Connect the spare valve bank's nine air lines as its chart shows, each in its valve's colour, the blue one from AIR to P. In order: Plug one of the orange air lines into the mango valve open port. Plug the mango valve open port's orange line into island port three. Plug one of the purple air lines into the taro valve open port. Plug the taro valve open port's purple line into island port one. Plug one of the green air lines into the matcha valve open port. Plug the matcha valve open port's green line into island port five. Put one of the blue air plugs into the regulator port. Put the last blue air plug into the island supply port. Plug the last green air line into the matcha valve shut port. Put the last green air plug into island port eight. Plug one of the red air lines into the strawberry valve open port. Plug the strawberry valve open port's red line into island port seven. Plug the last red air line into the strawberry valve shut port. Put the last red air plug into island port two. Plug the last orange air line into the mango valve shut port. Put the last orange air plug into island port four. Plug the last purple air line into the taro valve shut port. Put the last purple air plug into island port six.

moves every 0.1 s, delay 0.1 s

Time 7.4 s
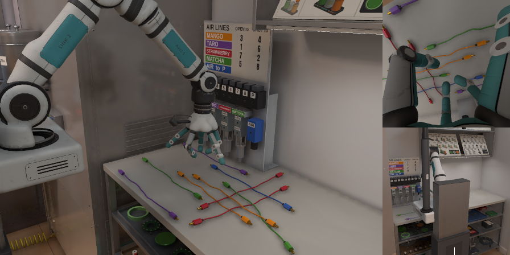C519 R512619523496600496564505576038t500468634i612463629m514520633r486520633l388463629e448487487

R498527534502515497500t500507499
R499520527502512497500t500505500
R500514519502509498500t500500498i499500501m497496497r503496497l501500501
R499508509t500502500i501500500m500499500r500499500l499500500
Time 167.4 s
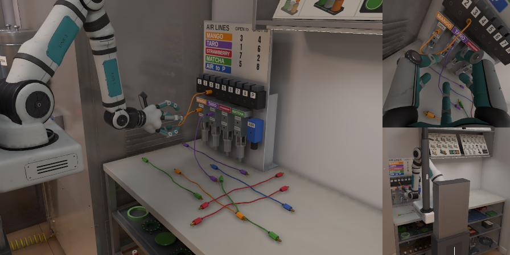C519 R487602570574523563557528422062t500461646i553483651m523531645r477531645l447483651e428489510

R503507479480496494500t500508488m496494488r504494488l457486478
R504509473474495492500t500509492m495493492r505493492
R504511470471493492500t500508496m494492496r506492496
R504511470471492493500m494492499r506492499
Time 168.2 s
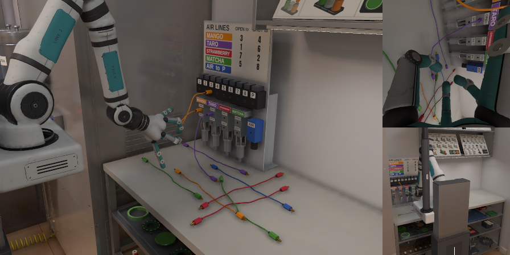C519 R491612548570552549571458443032t500475633i612463630m514519633r486519633l387463629e430482498

R505511470472487495500t500502499i500500499m499499500r501499500l499500500
R505511471473486496500t500503498i500500499m499499499r501499499l501500500
R506510475474484497500t500506498i497501503m498497498r502497498l503501502
R507508481475482497500t500500501i502499499m501501501r499501501l500500499
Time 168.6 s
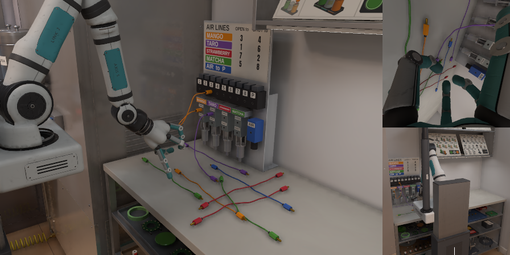C519 R493618535565565538575436482027t500477631i611464630m512516632r488516632l389464631e431479492

R507507486476480497500t500500501i501500499m500500501r500500501l497499497
R508506488477479496500t500499502m502503502r498502502l496499497
R509505491479479496500i501500499l496499496
R508505493479478497500i504499496
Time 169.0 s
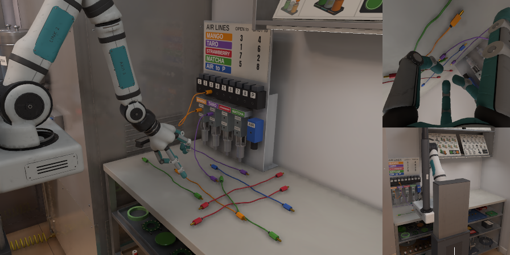C519 R496622529558575532569434528027t500478632i610465632m512517632r488517632l390465632e433479488

R509504494480477497500i504499496l497499497
R509504495481476497500i504499496r500501500
R509504497482475497500
R509503498482475497500i504498496
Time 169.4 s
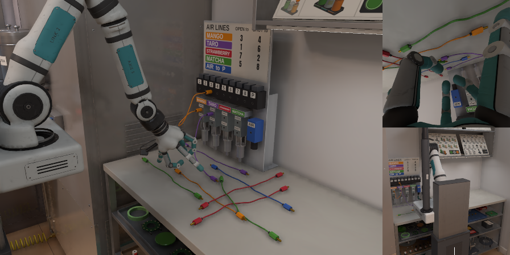C519 R500624527551581528549445568028t500478633i611465631m513518633r487518633l387464629e436479487

R509503498483475497500
R509503498484474497500i502499498
R509503499484473497500
R509502500484473499500i499500501
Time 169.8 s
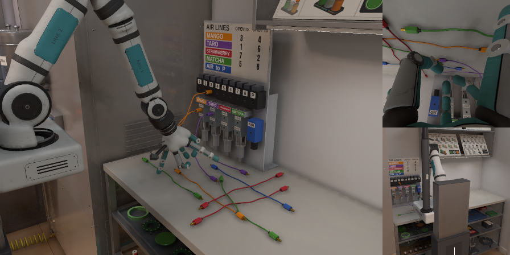C519 R504626527544586526514465593028t500478633i614463628m513518633r487518633l387463629e438481486

R509502500485474503500
R509502500485475506500
R510502501486474506500
R510501502487472505500
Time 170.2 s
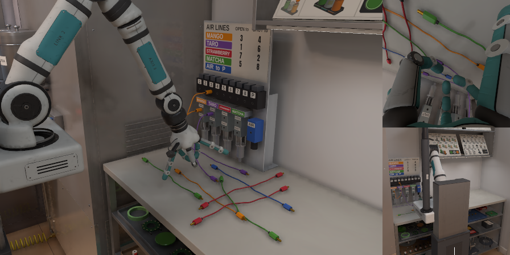C519 R508628528531593520476487596028t500478633i613463629m513518633r487518633l387463629e442483486

R509502501488471503500
R509502501490471502500
R509502501491471501500
R509502501492470501500
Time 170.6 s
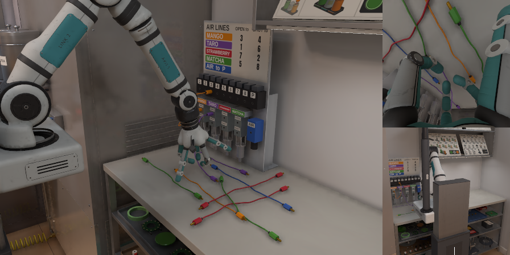C519 R512629528519597514437501578028t500478633i613463629m513518633r487518633l387463629e446486488

R509502501493470501500
R509502502493470501500
R509502502493470502500
R509502502494470503500
